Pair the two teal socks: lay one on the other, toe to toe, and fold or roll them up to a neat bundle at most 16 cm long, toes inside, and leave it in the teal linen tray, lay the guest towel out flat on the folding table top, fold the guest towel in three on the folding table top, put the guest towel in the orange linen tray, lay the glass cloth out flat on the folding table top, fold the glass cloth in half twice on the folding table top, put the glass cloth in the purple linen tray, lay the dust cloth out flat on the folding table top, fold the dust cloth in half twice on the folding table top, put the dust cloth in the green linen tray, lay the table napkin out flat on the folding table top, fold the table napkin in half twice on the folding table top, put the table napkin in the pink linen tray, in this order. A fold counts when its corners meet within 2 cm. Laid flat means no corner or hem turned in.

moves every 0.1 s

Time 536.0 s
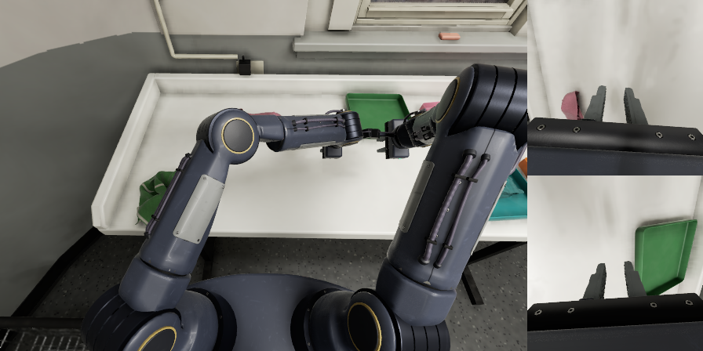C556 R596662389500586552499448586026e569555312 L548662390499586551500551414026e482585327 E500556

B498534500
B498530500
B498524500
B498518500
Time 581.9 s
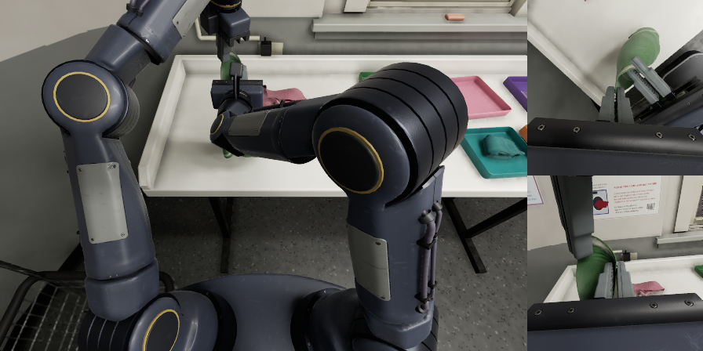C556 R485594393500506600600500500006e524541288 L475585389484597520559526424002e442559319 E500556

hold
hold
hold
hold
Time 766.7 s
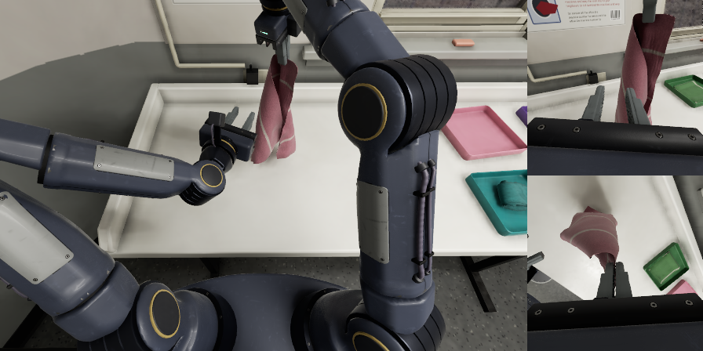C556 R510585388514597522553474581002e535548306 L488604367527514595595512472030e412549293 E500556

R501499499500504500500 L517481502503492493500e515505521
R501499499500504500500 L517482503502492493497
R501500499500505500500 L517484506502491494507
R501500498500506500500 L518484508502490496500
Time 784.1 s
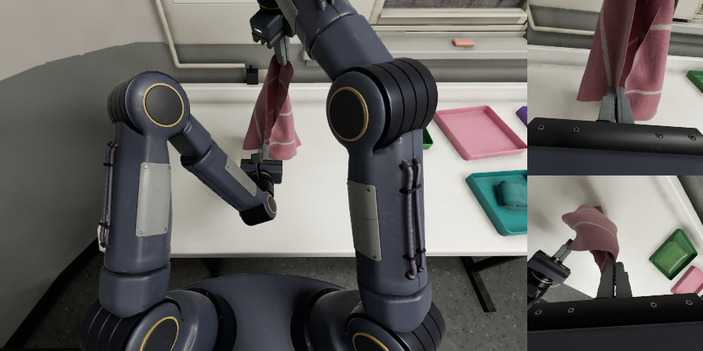C556 R510586388517597519564474572002e532551308 L499645373505521598600499495002e456566324 E500556

Le532482480
Le534484478
R501499499501499500500 L499498499500500502500e529486479
R502500499503497499500 L495496500499500505500e517488483
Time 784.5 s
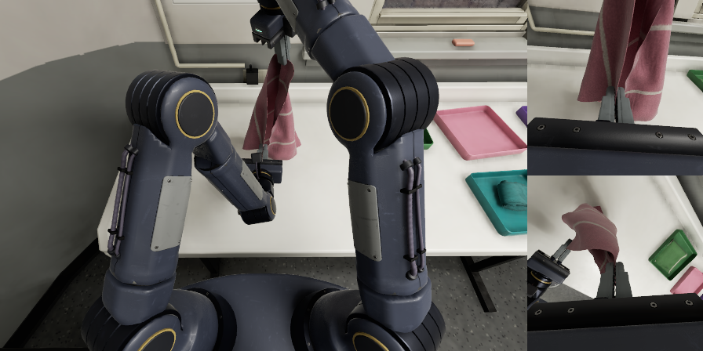C556 R511585388517596520564474572002e532550308 L498644373505521598600501495002e469559315 E500556

R503500500505495497500 L490494501499501508500e505488486
R505500501507493495500 L485492502498502511500
R507501502508491494500 L483490504498503514500
R508501503508491494500 L482488505498503515500
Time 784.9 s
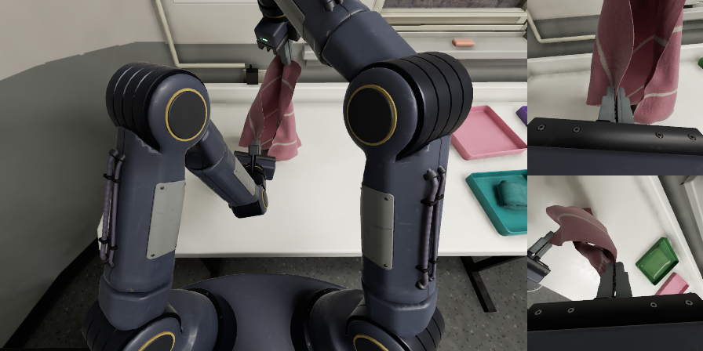C556 R513586389521593531553463576002e535546302 L492641375504525597598517491002e468553310 E500556

R508502503508492495500 L483488505498504515500
R508501503508494495500 L484487506498504515500
R509501503508495496500 L484487506498504515500
R509502503508496496500 L484486507498505515500
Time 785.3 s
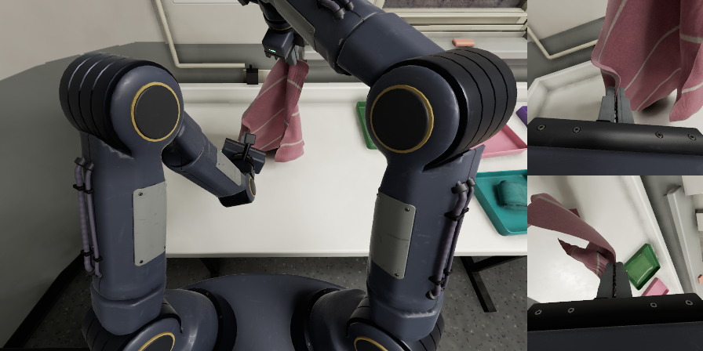C556 R517587391524587543544451575002e538542297 L485636378504529596591538485002e463547304 E500556

R509503503507496496500 L484485508498505515500
R508503503507496496500 L485484508497505514500
R509503504507495496500 L486483509497504514500
R509503503507496496500 L487483509498504514500
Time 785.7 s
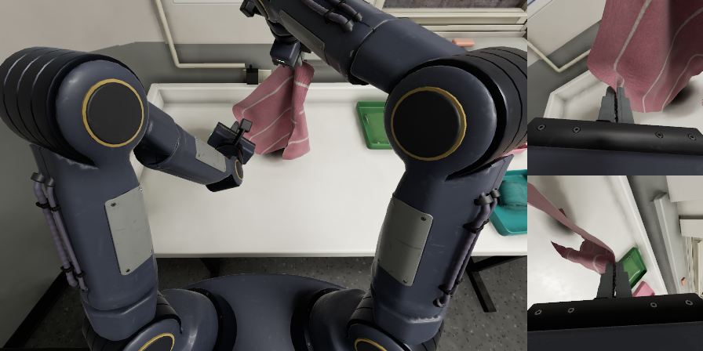C556 R520589393526582552537442573002e541539293 L480630381505533594582552478002e456542297 E500556

R509503503507496497500 L488483510499505515500
R509503504507496497500 L489483510499506515500
R509503505506496497500 L490482511499506515500
R509502505506497498500 L491483511499506514500
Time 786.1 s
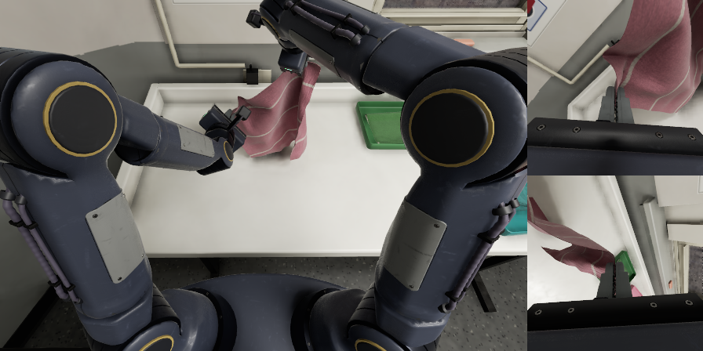C556 R523590395526575560531434569002e544537290 L475624386505536593567568471002e453538291 E500556

R509503505506497498500 L491482512499506514500
R509503505506497498500 L491481511499506514500
R509503505506497497500 L492481511499506514500
R509503506506497497500 L493480513499506514500
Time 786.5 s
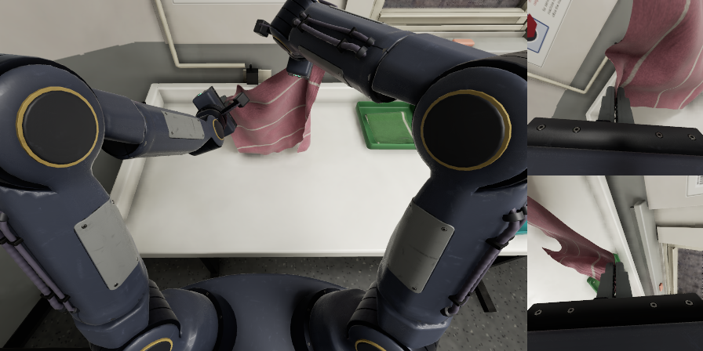C556 R528592398526568568525427564002e545537288 L471615392506539592547580463002e451536287 E500556

R508503506506497497500 L494481514498506514500
R509504506507496496500 L495480514498507514500
R509504506507495494500 L495480514499507514500
R508504507508495493500 L495479515499507513500
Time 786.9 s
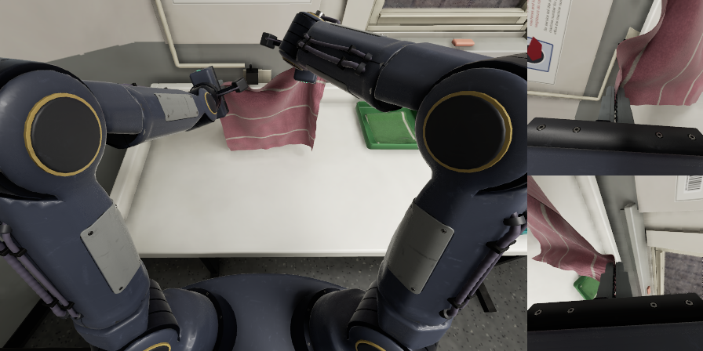C556 R531594401525561575517421558002e545536287 L469608398506542591528586458002e453535284 E500556

R508504509508495492500e489500499 L496479516499507513500
R508505510508494492500e487501500 L497478517498508513500
R507505509507494493500 L497480517498507513500
R507504506506496495500 L498484513499505510500
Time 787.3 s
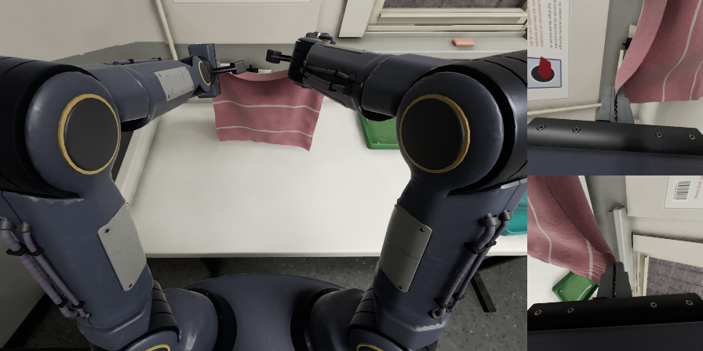C556 R534596405525550583504414550002e541537287 L467600405508546588507588453002e456536284 E500556

R504502504504497496500 L500489508500504507500
hold
R501499499501500499500 L500497500
hold
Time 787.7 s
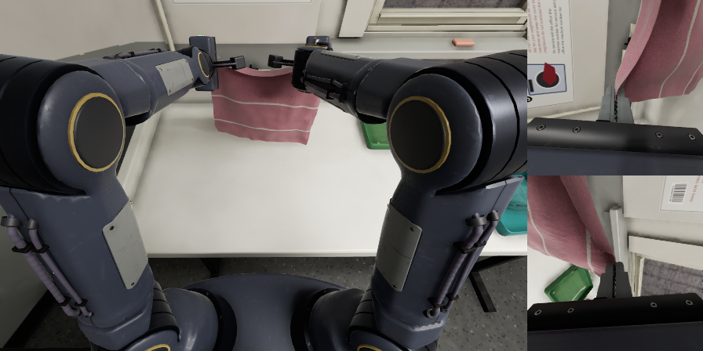C556 R535597406524546586500412547002e539537287 L467597407508547588500588453002e457536285 E500556

hold
hold
hold
hold
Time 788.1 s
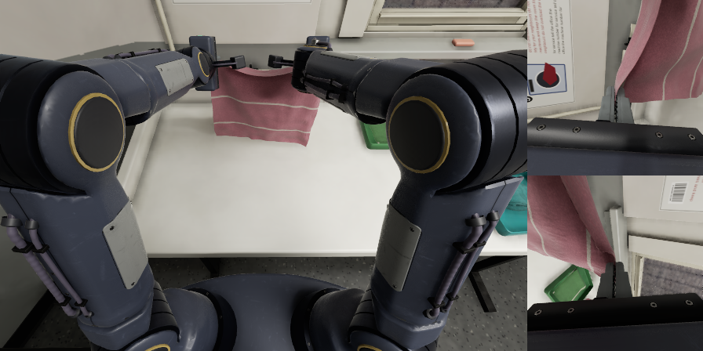C556 R535597406525546586500412547002e539537287 L467597408508547588500588453002e457536285 E500556

R499499499
hold
hold
hold
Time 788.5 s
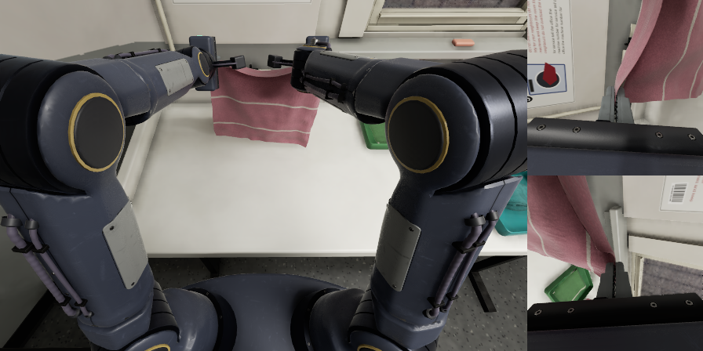C556 R535597406525546586500412547002e539537287 L467597408508547588500588453002e457536285 E500556

hold
hold
hold
hold
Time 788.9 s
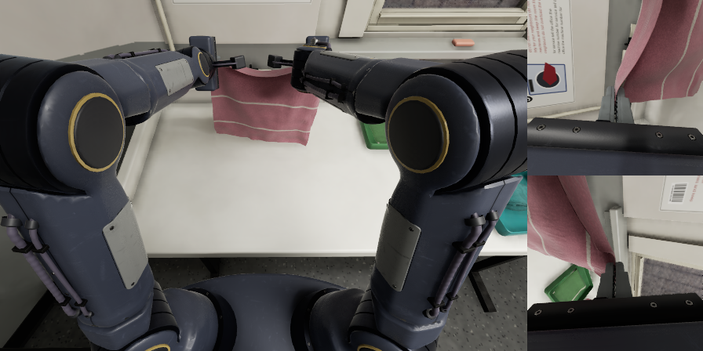C556 R535597406525546586500412547002e539537287 L467597408508547588500588453002e457536285 E500556

hold
hold
hold
hold
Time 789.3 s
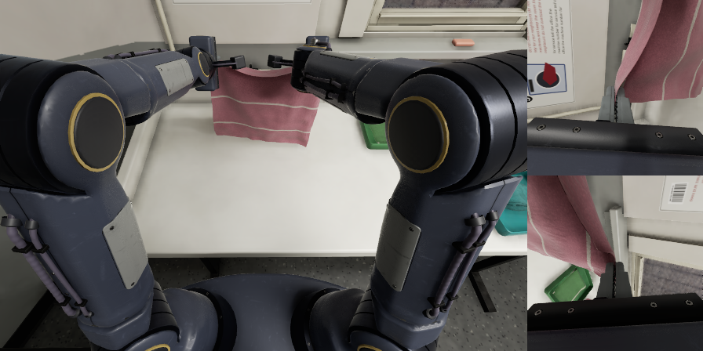C556 R535597406525546586500412547002e539537287 L467597408508547588500588453002e457536285 E500556

hold
hold
R501499498502500500500 L500501498501500500500
R501498497503500500500 L500502497503500500500
R501497496505500500500 L499504497505500500500
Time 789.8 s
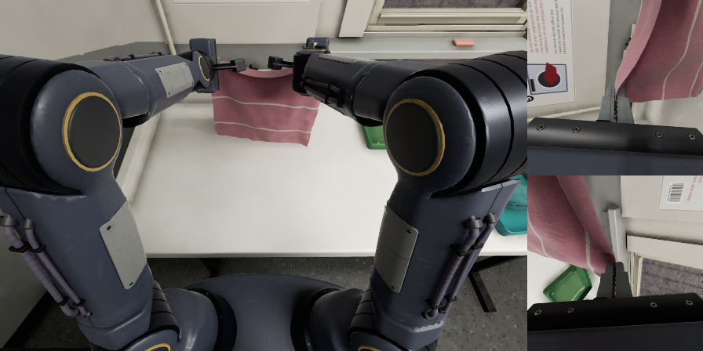C556 R535596406525543587500410545002e538537286 L467598407508544589500590456002e456536285 E500556

R502497496506500500500 L498505496506500500500
R501498496507500500500 L498505496506500500500
R501497497507500500500 L499505495506500500500
R501497497505500500500 L499504496505500500500
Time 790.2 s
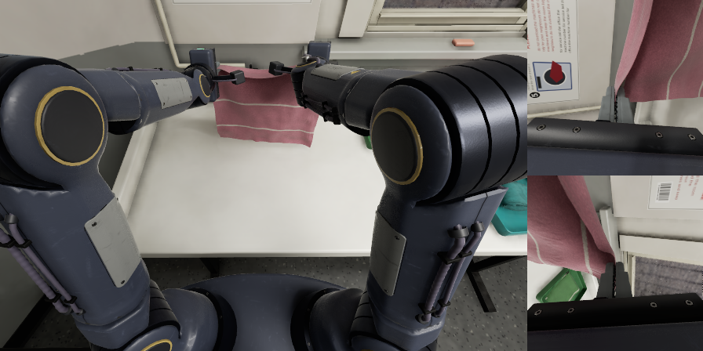C556 R536596405524536590500407537002e535537285 L467600406508538592501593462002e452536286 E500556

R502498497504500500500e494500499 L500502496503500500500
R501498498 L500500498502500500500
hold
hold
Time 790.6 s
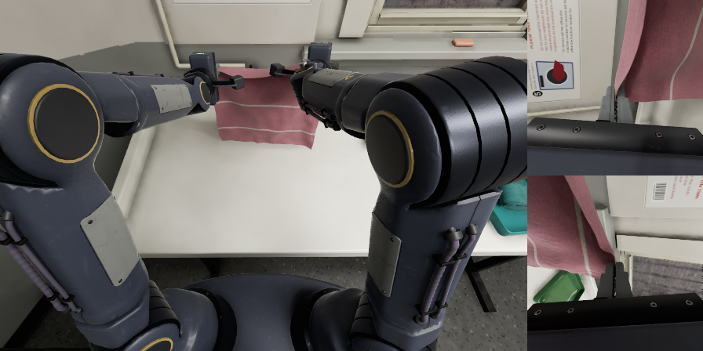C556 R536596405524533591500406534002e533537284 L467601406508534594501594465002e451536287 E500556

hold
hold
hold
R500499500 L500499500 B499500500
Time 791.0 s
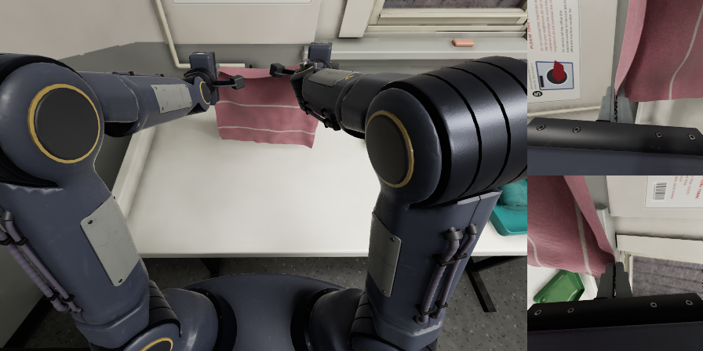C556 R536596405524533591500406534002e533537284 L467601406508535594501594465002e451536287 E500556

R500499501 L500499502 B498500500
R500499503 L500499503 B496500500
R500499504 L501499503 B495500500
R500499505 L500499504 B493500500
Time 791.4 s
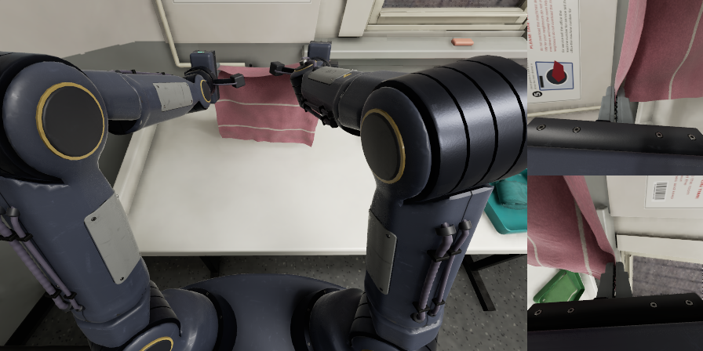C556 R536596406524533591500406534002e533537285 L467601407508535593500594465002e451537288 E500556

R500499506 L500499506 B492500500
R500499507 L500499508 B491500500
R500499508 L501499509 B490500500
R501500510 L500499511 B489499500
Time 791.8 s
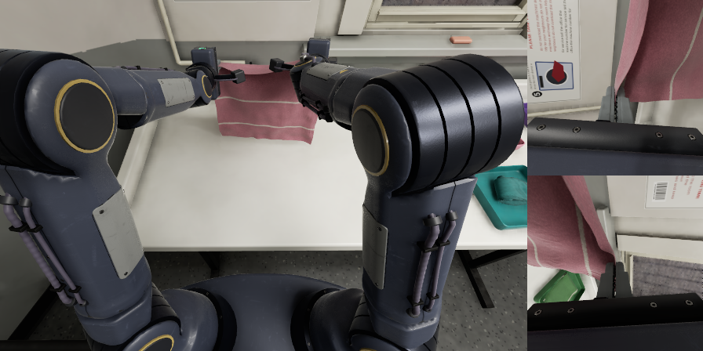C556 R536596410524533591500406534002e532539288 L467602411508535593501594465002e452538291 E500556

R500498511 L500499510 B488499500
R501499512 L501499512 B487500501
R500499513 L500499513 B486500501
R499498513 L499498513 B486499500
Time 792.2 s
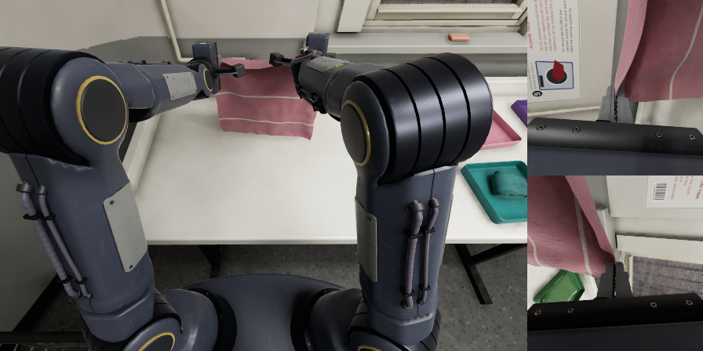C556 R536596416524533591500406534002e530541293 L467601417508535593501594465002e453540296 E500556

R500499514 L500499514 B485499500
R501499515 L501499515 B484500500
R500498515 L500499515 B483500500
R499499516 L499499516 B482500500
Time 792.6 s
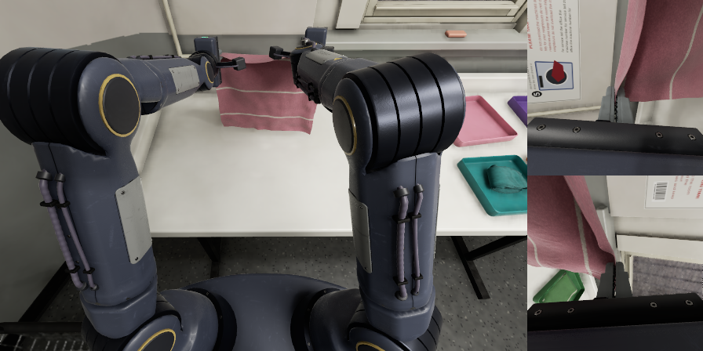C556 R536596423525533591500406534002e530544298 L466602424508535593501594465002e454543300 E500556

R500499515 L500498516 B483499500
R501499517 L500499516 B482499500
R500499517 L501499516 B482499500
R500499517 L500500517 B482500501
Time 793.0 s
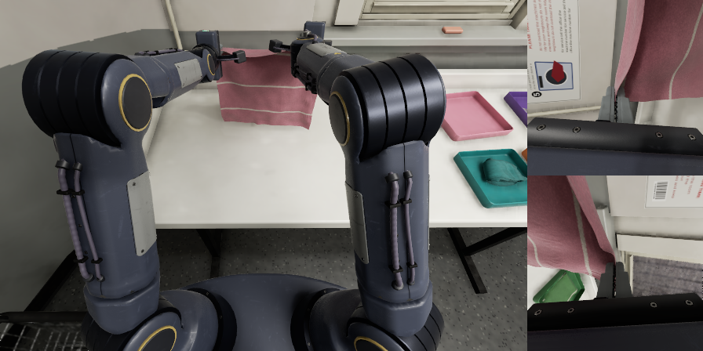C556 R536596430524533591500406534002e530547304 L466602431508535593500594465002e454546306 E500556

R499498515 L500498516 B483500501
R500499516 L500499516 B483500500
R501499516 L500499516 B482499500
R501499515 L500498515 B483499500
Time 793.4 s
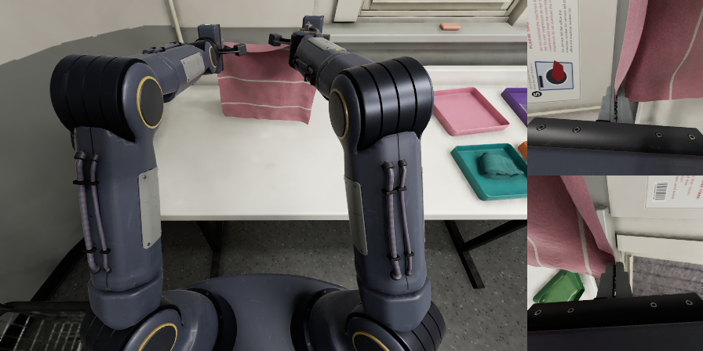C556 R536596437525533591500406534002e532551309 L466602438508535593501594465002e455551311 E500556

R500498514 L500498514 B484499500
R500499514 L501499514 B485500500
R500500514 L500501515 B485500500
R500498512 L500498512 B486500500
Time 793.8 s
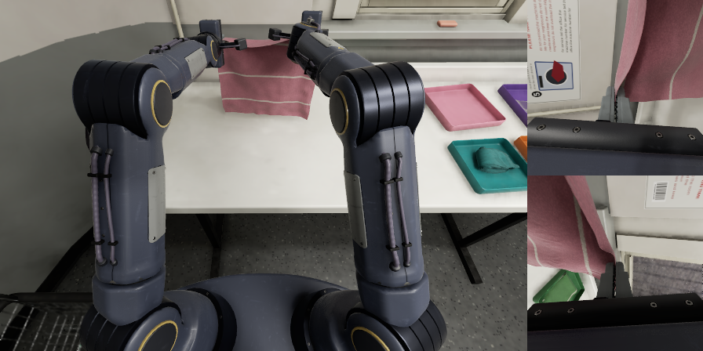C556 R536596443524533591500406534002e534556314 L466602444508535593501594465002e456555315 E500556

R500499511 L500498511 B486499500
R500499511 L500499511 B487499501
R500499509500501500500 L500499509 B489500501
R500499509 L500499509 B490500500
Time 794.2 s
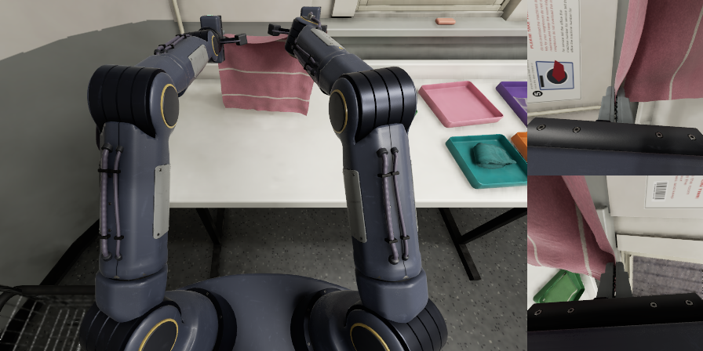C556 R535596448525533591500406534002e535560319 L466602450508535593501594465002e456559319 E500556

R499500508 L499500508 B491500500
R500498506 L500498506 B492500500
R501498505 L501498505 B493500500
R500499504 L500499504 B494499500
